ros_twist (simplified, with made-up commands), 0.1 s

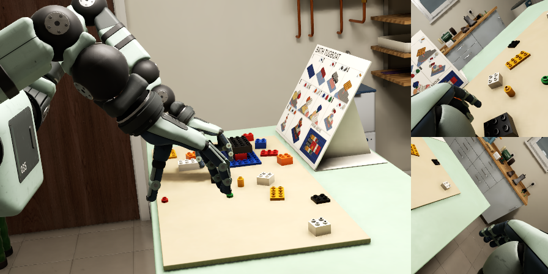R 464 -372 213, 0 0 -100, 98 21 0, 81, tips 13 -10 103, 18 89 104, 3 89 105, -11 90 102. L 515 207 64, 15 -19 -97, -99 -4 -14, 39, tips 13 -4 104, 13 -75 105, 5 -37 62, -8 -34 55. Base. Camera 496 -1109 490, 0 96 -27, 100 -2 -8

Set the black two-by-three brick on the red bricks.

right_twist: {linear: {x: 0.000, y: 0.000, z: 0.000}, angular: {x: 0.00, y: 0.00, z: 0.00}}
right_gripper: {position: 0.081}
right_thumb: {thumb_x: 0.000, thumb_y: 0.000, thumb_z: 0.000}
right_index: {index_x: 0.000, index_y: 0.000, index_z: 0.000}
right_middle: {middle_x: 0.000, middle_y: 0.000, middle_z: 0.000}
right_ring: {ring_x: 0.000, ring_y: 0.000, ring_z: 0.000}
left_twist: {linear: {x: 0.006, y: 0.003, z: -0.017}, angular: {x: 0.39, y: 0.21, z: -0.61}}
left_gripper: {position: 0.039}
left_thumb: {thumb_x: 0.000, thumb_y: 0.000, thumb_z: 0.000}
left_index: {index_x: 0.000, index_y: 0.000, index_z: 0.000}
left_middle: {middle_x: 0.000, middle_y: 0.000, middle_z: 0.000}
left_ring: {ring_x: 0.000, ring_y: 0.000, ring_z: 0.000}
cmd_vel: {linear: {x: 0.000, y: 0.000}, angular: {z: 0.00}}
